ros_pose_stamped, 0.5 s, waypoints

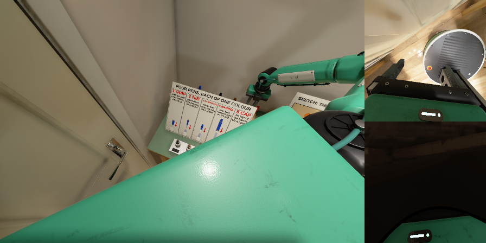R 413 -628 906, 0 0 -100, -74 -67 0, 27. L 130 289 646, 0 0 -100, 0 -100 0, 110. Base. Head -26 60. Camera 112 -31 1620, 45 -22 -87, -43 -90 0
right_pose: {position: {x: 0.4129, y: -0.6283, z: 0.9056}, orientation: {x: 0.914, y: -0.405, z: 0.000, w: 0.001}}
right_gripper: {position: 0.0268}
left_pose: {position: {x: 0.1302, y: 0.2887, z: 0.6465}, orientation: {x: -1.000, y: 0.000, z: -0.001, w: 0.000}}
left_gripper: {position: 0.1100}
base: {forward: 0.0000, left: 0.0000, turn_left: 0.000}
head: {pan: -0.450, tilt: 1.050}

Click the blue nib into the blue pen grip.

right_pose: {position: {x: 0.4135, y: -0.6262, z: 0.8790}, orientation: {x: 0.914, y: -0.406, z: 0.000, w: 0.002}}
left_pose: {position: {x: 0.1301, y: 0.2889, z: 0.6464}, orientation: {x: -1.000, y: 0.000, z: -0.001, w: 0.000}}
base: {forward: -0.0001, left: 0.0000, turn_left: 0.000}
